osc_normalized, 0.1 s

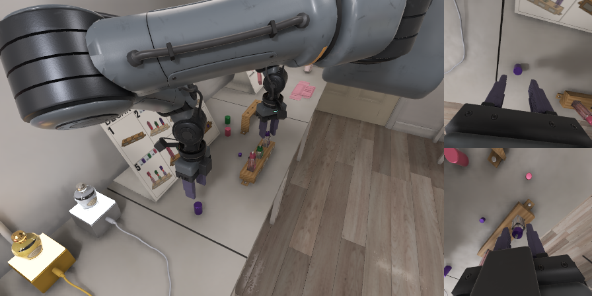R 241 -123 891, 0 0 -100, -64 -77 0, 35. L 323 246 913, 0 0 -100, 1 -100 0, 46. Camera 46 624 1440, 35 -68 -64, -89 -46 0

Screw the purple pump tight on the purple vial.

[0.000, 0.000, 0.000, 0.000, 0.000, 0.004, 0.33, 0.000, 0.000, 0.000, 0.000, 0.000, 0.000, 0.03]
